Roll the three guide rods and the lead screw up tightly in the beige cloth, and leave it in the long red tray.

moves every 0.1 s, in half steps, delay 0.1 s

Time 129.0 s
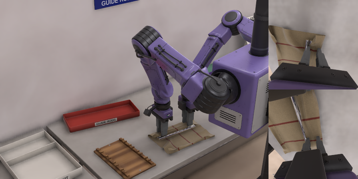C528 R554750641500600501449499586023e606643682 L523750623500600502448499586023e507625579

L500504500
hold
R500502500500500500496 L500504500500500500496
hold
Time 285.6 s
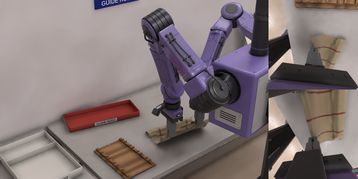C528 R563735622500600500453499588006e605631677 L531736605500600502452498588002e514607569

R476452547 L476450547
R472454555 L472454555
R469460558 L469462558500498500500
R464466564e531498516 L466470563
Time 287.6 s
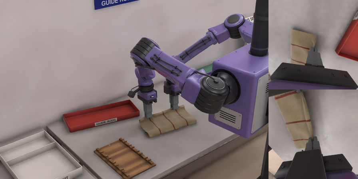C528 R541744663506599489452512587006e610649685 L509744646507599491451511586002e506639584

R497534503e494528498 L500532503
R498528499 L500526500
R500522500 L500522500
hold
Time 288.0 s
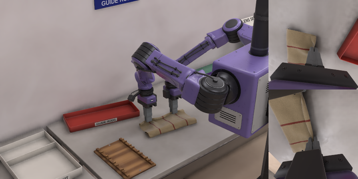C528 R540749664507599489452513587006e609653684 L509749647507599490451512586002e507643586

hold
R500502500
hold
hold
hold
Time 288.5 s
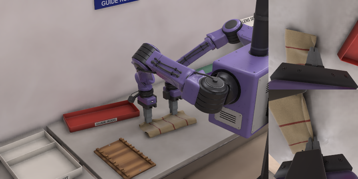C528 R540750664507599489452513587006e608654684 L509750647507599490451512586002e507644586

R499500502 L500500500
R499500504 L500502503
R498500506
R496500507 L500502503
R496502507 L497502503
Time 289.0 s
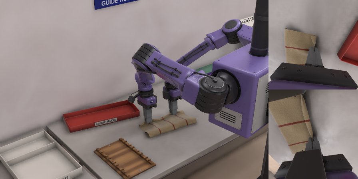C528 R540750664507599489452513587006e608654684 L509750647507599490451512586002e507644587

R498502506 L497502503
R498502506 L497502503
hold
hold
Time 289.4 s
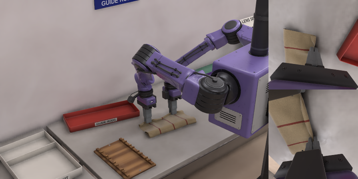C528 R539751665507599489452513587006e608654684 L508750648507599490451512586002e507645587

R499500502
hold
hold
hold
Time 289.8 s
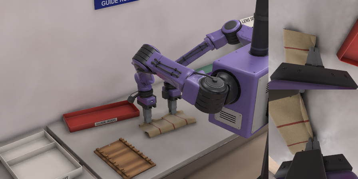C528 R539751666507599489452513587006e608655684 L508751648507599490451512586002e507645587

R499500502500500500507 L499498502500500500507
R499498502
R499498502
hold
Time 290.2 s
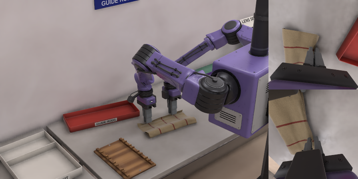C528 R539751666507599489452513587013e608655684 L508750648507599490451512586008e507645587

R502492501 L500494500
R502486501502500501500 L500488500502500501500
R504478498 L501478498
R504474493503500503500 L502474494504500501500
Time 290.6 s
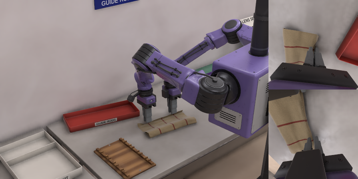C528 R539749666507599489452513587013e608654684 L508749648506599490451512586008e507644587

R507470485503500503500 L506470487504500501500
R508470478505500504509 L511472481506500502511
R513474469506500502500e510476503 L515474473505500504500e491458477
R515478463506500502512 L519478469505498504512
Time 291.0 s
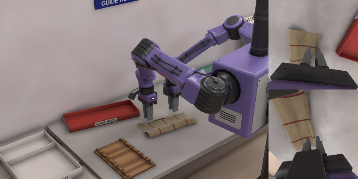C528 R540744664505600491452510587022e609649685 L509744646505600493451509587019e507639584

R519482459506500502500 L522482464506500502500
R519488456506500502510 L525488461506500502511
R520494454506500502500 L524492460506500502500
R520496454506500502509 L524496460505500504510
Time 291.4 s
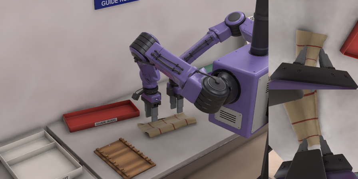C528 R543742657503600495452506587043e610645685 L513742640503600497451504587042e505631580

R518500457505500504500 L522500461505500504500
R515502460505500504504e494492495 L522504464506500502504
R514506465505500504500 L519508469
R513510469 L515510473504500501500
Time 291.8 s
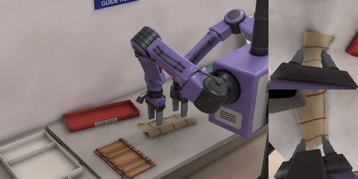C528 R546742649501600499452502587056e609642684 L517742633501600500450500587056e506625578

R509512476504500501500 L511512478
R507512482 L507512485503500503500
L504508493
R502504494 L503504497
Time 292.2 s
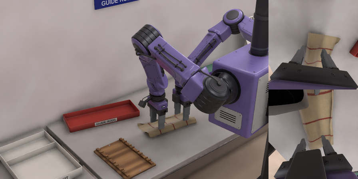C528 R548744645500600501452499588056e607642682 L519744630500600502450498587056e508623578

hold
hold
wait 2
R501498498 L501500498 B501500500
R505500497 L503500497 B502500500
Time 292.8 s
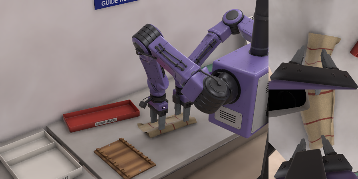C528 R548744645500600501452500587056e607642682 L519744629500600502450498587056e508623578

R507500495 L505500494 B504500500
R509500492 L509500492 B506500500
R512500489 L513500488 B508500500
R514500486 L514500486 B509500500
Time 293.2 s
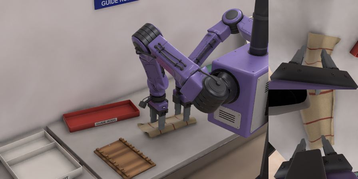C528 R548744645500600501452499587056e606641683 L519744630500600503450498587056e507622579

R517500483 L517500483 B511500500
R520500480 L518500481e504492498 B512500500
R521500478 L522500477 B513500500
R523500475e503500503 L523500475 B514500501
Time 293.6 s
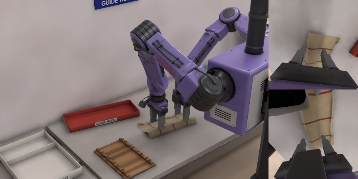C528 R548744645500600501452499588056e603640686 L518744630500600503450498587056e506621582

R525500474e503500503 L526500475 B516500501
R526500472 L526500472 B517500500
R528500474 L528500474 B517500500
R528500474 L527500471 B517500500
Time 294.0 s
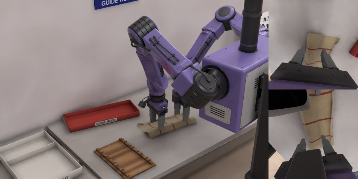C528 R547744646500600501452499587056e598639692 L518744630500600503450498587056e503617589

R530500470 L530500470 B517500500
R531500469 L530500470 B517500500
R529500469 L529500472 B517500500
R529500472 L529500472 B518500501
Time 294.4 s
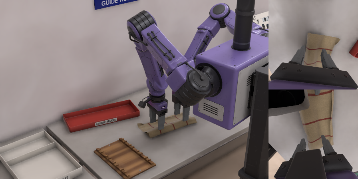C528 R547744646500600501451499587056e592638696 L518744630500600503450498587056e503614595

R528500474e497498497 L529500472 B517500500
R526500475e498500499 L526500472 B516500500
R526500472 L526500472 B515500500
R525498474 L525498474 B515500500
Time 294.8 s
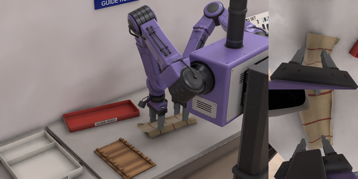C528 R547744646500600501451500587056e586637700 L518744630500600503450498587056e504611602

R522500477 L522500477 B513500500
R520500480 L520500480 B512500500
R518500481 L518500481 B510500500
R516500484 L516500484 B509500500
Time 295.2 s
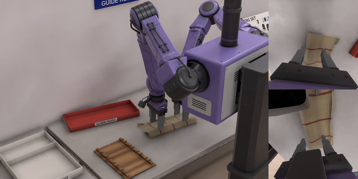C528 R547744646500600501451499587056e581636702 L518744630500600502450498587056e506609607

R514500486 L513500488 B507500500
R511500491 L512500489 B506500500
R506500492 B504500500
L504500495
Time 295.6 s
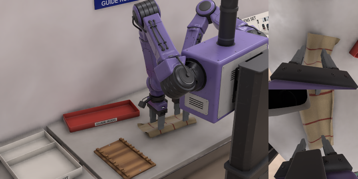C528 R547744646500600501451499587056e579636703 L518744630500600502450498587056e508608610

R503500497
hold
hold
hold
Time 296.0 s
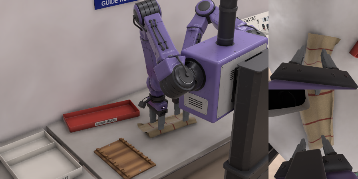C528 R547744645500600501451499587056e579636703 L518744630500600502450498587056e508608610

hold
Le490502497
Le469508490
Le447514482
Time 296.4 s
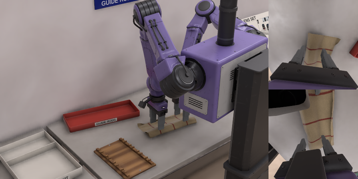C528 R547744645500600501451500587056e579636703 L518744630500600502450498587056e508608610

Le430522475
Le421528470
R501502498 L501502498e427532472
R505508497 L504506498e455526485
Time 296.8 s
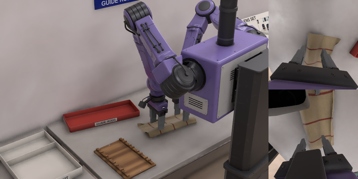C528 R547744645500600501451500587056e579636703 L518744630500600502450498587056e497611606

R507516495 L505514497
R507524495 L503522500
R504528498 L502530501
R500532500 L500532500
